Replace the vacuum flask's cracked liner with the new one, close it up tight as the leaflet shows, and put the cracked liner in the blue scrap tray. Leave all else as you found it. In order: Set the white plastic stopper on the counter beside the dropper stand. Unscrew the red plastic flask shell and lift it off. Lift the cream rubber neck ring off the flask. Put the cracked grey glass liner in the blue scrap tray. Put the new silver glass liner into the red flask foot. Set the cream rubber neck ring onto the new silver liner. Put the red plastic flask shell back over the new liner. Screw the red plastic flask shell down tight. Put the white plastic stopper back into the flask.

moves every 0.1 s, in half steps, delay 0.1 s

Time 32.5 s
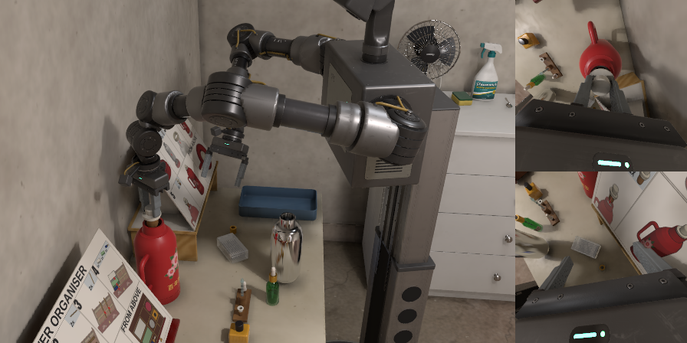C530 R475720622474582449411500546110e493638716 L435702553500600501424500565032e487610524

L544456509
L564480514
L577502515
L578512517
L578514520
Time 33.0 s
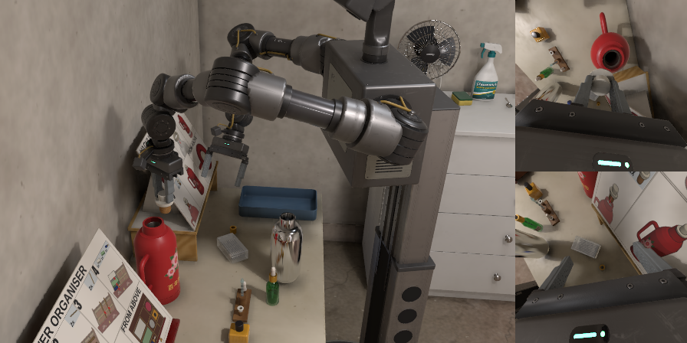C530 R475720622474582449411500546110e493638716 L445693556499600499424500565032e490601519

L575518522
L571530521
L563542516
L551556510
L543564508
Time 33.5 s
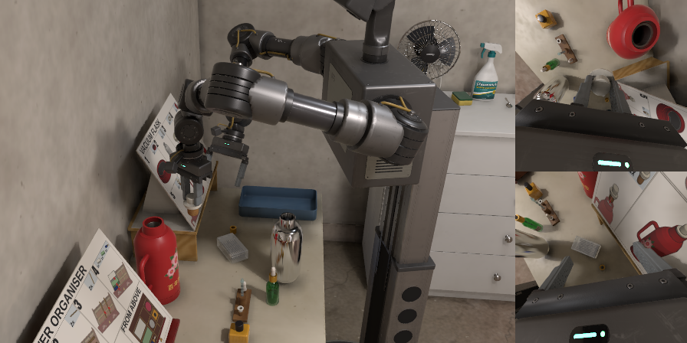C530 R475720623474582449411500546110e493638716 L463700561500600499424500565032e490603513

L543568508
L544566509
L545568510
L541568509
L533572506
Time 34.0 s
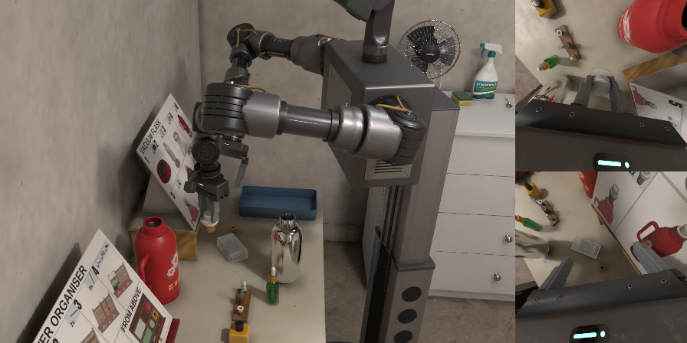C530 R475720622474582449411500546110e493638716 L473717563500600499424500565032e487615514

L521574504
L511578500
L503578497
L501582499
L499582501
